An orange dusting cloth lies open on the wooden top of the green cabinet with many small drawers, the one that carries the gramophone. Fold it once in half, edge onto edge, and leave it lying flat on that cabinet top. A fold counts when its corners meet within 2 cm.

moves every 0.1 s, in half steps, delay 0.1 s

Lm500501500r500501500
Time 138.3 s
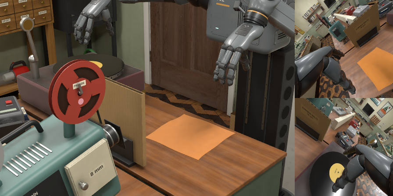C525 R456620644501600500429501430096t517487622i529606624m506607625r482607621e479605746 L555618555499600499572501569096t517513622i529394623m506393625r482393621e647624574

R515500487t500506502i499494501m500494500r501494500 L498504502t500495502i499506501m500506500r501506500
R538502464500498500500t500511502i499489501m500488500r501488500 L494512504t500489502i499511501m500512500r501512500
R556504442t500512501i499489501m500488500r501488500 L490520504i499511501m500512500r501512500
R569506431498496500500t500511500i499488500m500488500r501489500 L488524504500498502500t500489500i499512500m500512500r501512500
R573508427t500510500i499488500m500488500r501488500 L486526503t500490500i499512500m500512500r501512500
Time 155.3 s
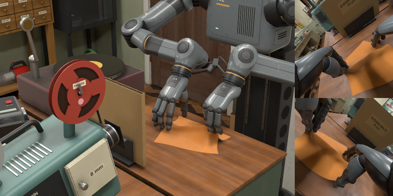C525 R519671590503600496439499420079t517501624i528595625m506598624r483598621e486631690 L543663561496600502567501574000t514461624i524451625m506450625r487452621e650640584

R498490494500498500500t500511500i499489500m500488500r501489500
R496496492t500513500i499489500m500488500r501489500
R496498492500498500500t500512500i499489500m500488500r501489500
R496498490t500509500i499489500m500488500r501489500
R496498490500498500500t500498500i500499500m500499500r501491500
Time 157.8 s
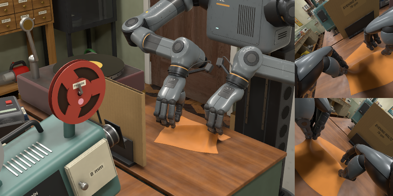C525 R518671582503600497448499415020t517530622i525565623m506568624r486568621e487629685 L544663561489599508567502575000t514461624i524451624m506450625r487452621e653640586

R502522500t500505499i500498500m500498499r500497500
R500516500500500500500t499493502i500504501m500501501r500500499
R500510500r500501500
Rt500494501
Rt500494501
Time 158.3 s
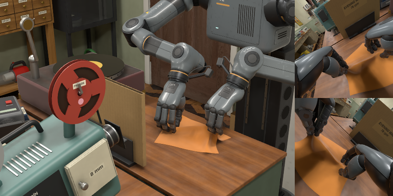C525 R518674582503600496449499414021t517529623i525567624m506567624r486568621e487630686 L544663561489599508567502575000t514461624i524451624m506450625r487452621e653640586

hold
Rt500495501
hold
Rt500503500i500497500m500496500r500495500
Rt500504500i500496500m500495500
R500506500t500505500m500495500r501494500
Rt500504500i500496500m500495500r501494500
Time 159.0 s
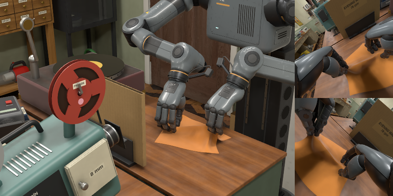C525 R518674582503600497449499414017t517530623i525564624m506563624r486563621e487630686 L544663561489599508567502575000t514461624i524451624m506450625r487452621e653640586

Rt500504500i500496500m500495500r501494500
R500504500t500504500i500496500m500495500r501494500
Rt500504500i500496500m500495500r501494500
Rt500504500i500496500m500495500r501494500
Rt500504500i500496500m500495500r501494499
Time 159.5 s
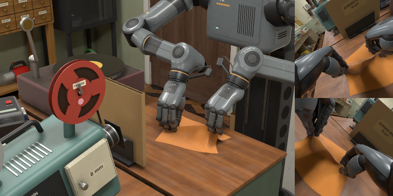C525 R518674582503600497449499414005t517536623i525558624m506555624r487554622e488630686 L544663561489599508567502575000t514461624i524451624m506450625r487452621e653640586

Rt500504500i500496500m500495500r501494499
R500502500t500504500i500496500m500495500
Rt500505500i500495500m500495500
R500502500t500506500i499495500
R500500502t500502499i499494499m500499499
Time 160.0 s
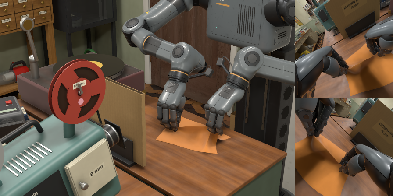C525 R518674582503600497449499414000t517537625i524554626m506550626r487548621e488630686 L544663561489599508567502575000t514461624i524451624m506450625r487452621e653640586

Rt500508497m500497498
Rt502524491i499487495m500492496
R500498500t505537482i498480490m500488494
R500494500t506543477i498476488m500486493
R500488500
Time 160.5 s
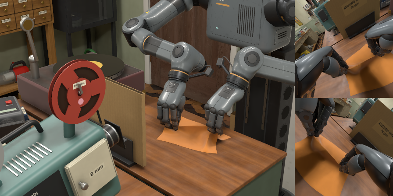C525 R518673582503600497449499414000t517539624i524552625m506550625r487548621e487630686 L544663561489599508567502575000t514461624i524451624m506450625r487452621e653641586

R500478500
R500468500
R500460500
R500464500
R500480502
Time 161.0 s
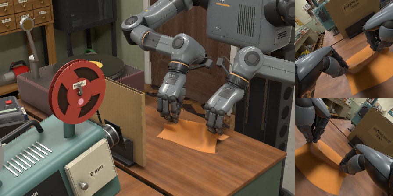C525 R518665582503600497449499414000t517540624i524552625m506550625r487548621e486627685 L544663560489599508567502575000t514461624i524451624m506450625r487452621e653640586

hold
hold
hold
R502470502506500494500 L502468502506502494500
R506440506514502491500e495466478 L504440504514504491500
R515436515519506487500e497462474 L510434510519506487500
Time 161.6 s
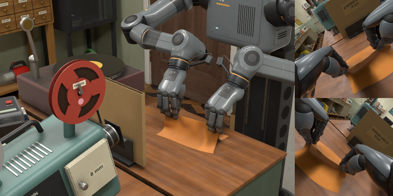C525 R518660582506600500448503414000t517540624i524552625m506550625r487548621e486623683 L544658561491599511567497574000t514461624i524451624m506450625r487452621e651638583

R525448523523508483500 L519446517523506483500
R533460531523508481500 L525458523523508481500
R538470538523510483500 L531470527523510481500
R540482542523510483500 L535480531523510481500
R544492544523510481500i498475487e500490494 L537488534523510481500m500514492e508472488
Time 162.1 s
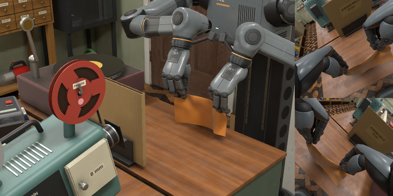C525 R527648591522596519444528422000t517541624i524553625m506550625r487548621e487620678 L551647567508595531570472566000t514461624i524451625m506450626r487452621e647633578

R548502548521510481500e490474500 L540498538521510483500e526452489
R552508552521510483500e488472506 L544506542521510483500e536448491
R554520554519508485500e492490508 L548518546519510483500t509460478e534470503
R552534552515508485500e492494512 L548532544515508485500
R536556538e491506518 L535556533508504490500
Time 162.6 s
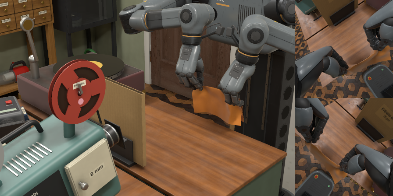C525 R542650605539586533445550434000t517541624i524553625m506550625r487548621e484615680 L564649579527585546569450552000t513460624i524451625m506450626r487452621e656624578

R519574519e499522514 L519574519
R494576494502500498500 L494576496
R469566471 L471568471
R450546452 L450546452
R438528441 L438528441
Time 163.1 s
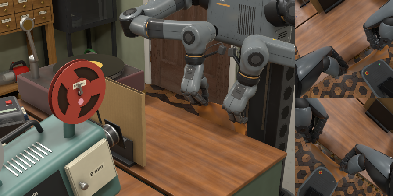C525 R541668605542584535445554436000t517541624i524553626m506550625r487548621e485620681 L563667578530582548568446550000t513460624i524451625m506449626r487452621e653630579

R434512439 L436514439
R436506439e515500477 L437506437
R440504443 L438504439
R442504446 L442504444
R450504454 L450504454
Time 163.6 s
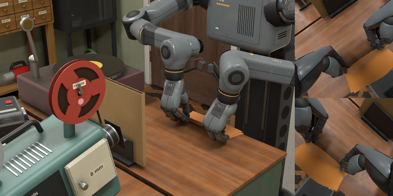C525 R524671588542584535445554436000t517541624i524553626m506550625r487548621e490619674 L546670562530582548568446550000t513460624i524451625m506449626r487452621e634632574

R463504466 L463502466
R483500481 L481500481
hold
L500500500
R500500502500500502500
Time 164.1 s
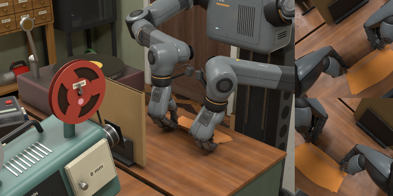C525 R518672582542584534445554436000t517541624i524553626m506550625r487548621e491618671 L539671556530583548568446550000t513460624i524451625m506449626r487452621e628631573

hold
hold
hold
R500500500t505537480i498477489m500488493r500501501 L500498500t509463480i498522488m500513492r500499500
R498500498t503521490i499491496m500498497r499508501 Lt506479490i499509495m500502496r499492500
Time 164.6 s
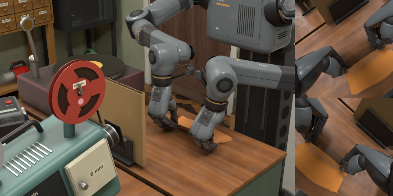C525 R517672582542584534445553436000t517541624i524553626m506550625r487548621e492618671 L539670555530583548568447550000t513460624i524450625m506449626r487452621e628631573

Rt500496498i501507499m500513500r498518502 L498500498t504503498i501489501m500487500r499487501
R498496498t500483500i501516500m500517500r498519500 L498498498t503516500i502483501m500486499r498477502
R496484496498500502500t500480500i502519500m500515499 L496484496498500504500t504518501i502481501m500485499r499485500
R494468496494500506500i501512499m500510499r499507499 L494468494494500508500i501487499
R494454498487500513500t500494500i500503499 L494454494487500513500t500506501i500495499
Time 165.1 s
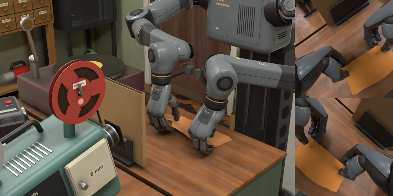C525 R516669581540586533444551435029t517524623i526571625m506567624r486568621e491617671 L538667554527585546570450551027t517475623i526431625m506432624r485431622e628630572

R496444500481500519500t499500500 L498444496483500517500t500501500m500499500
R498436504479500521500 L504436500481500519500i500501500
R502428508479500521500t500501500i500499500e477470519 L508430502479500521500t500499500
R506430512481500519500e479468517 L512430504481500519500
R507438512485500515500 L514436505485500515500
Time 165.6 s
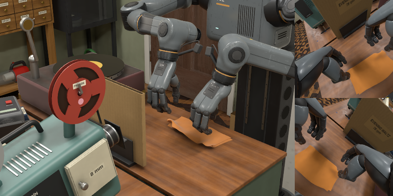C525 R515651582522596515436526428029t517524623i526570624m506570624r485570621e485610676 L539650554511595530577473558029t517476624i526431625m506431624r485431621e637627572

R504462508492500508500 L508462504492500510500
hold
hold
hold
L500500500
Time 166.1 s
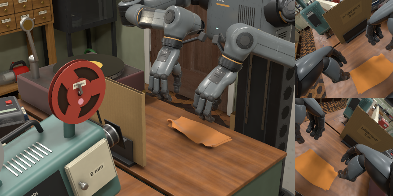C525 R516647582519597512435522427029t517524623i526569624m506570624r485570621e484608677 L540646554507596526578479559028t517476624i526431625m506431624r485431621e640626572

hold
R502498502 L502498500
hold
hold
hold
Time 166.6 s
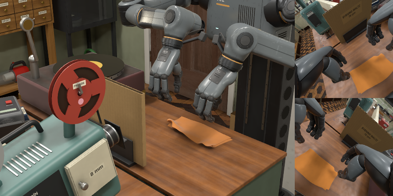C525 R516647583519597512436522427029t517524623i526569624m506570624r485570621e484608677 L540645554507596526578478559028t517476624i526431625m506431624r485431621e640626572

hold
hold
hold
hold
hold
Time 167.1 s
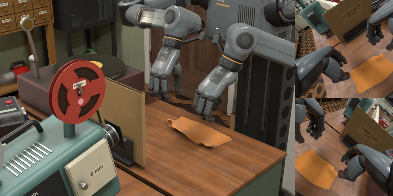C525 R516647583519597512436522427029t517524623i526569624m506570624r485570621e484608677 L540645554507596526578478559028t517476624i526431625m506431624r485431621e640626572

done
